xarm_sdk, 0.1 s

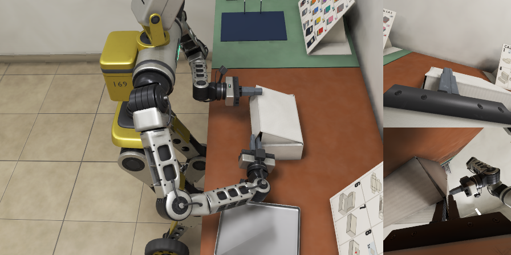R 360 -105 98, -3 100 0, -96 -3 28, 8. L 376 72 156, 100 5 -7, 6 -100 3, 0. Base. Camera 298 -1066 1221, -11 67 -74, 99 8 -7
right.set_servo_cartesian([360.1, -104.7, 98.2, 89.1, 74.0, -179.2])
right.set_gripper_position(60)
left.set_servo_cartesian([375.6, 72.1, 155.8, 159.8, -85.6, 23.3])
left.set_gripper_position(0)
base.move(0.0, 0.0, 0.0)

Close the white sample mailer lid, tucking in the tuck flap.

right.set_servo_cartesian([361.2, -118.8, 98.2, 89.2, 74.0, -179.2])
right.set_gripper_position(69)
left.set_servo_cartesian([375.6, 72.1, 155.7, 159.9, -85.6, 23.2])
left.set_gripper_position(3)
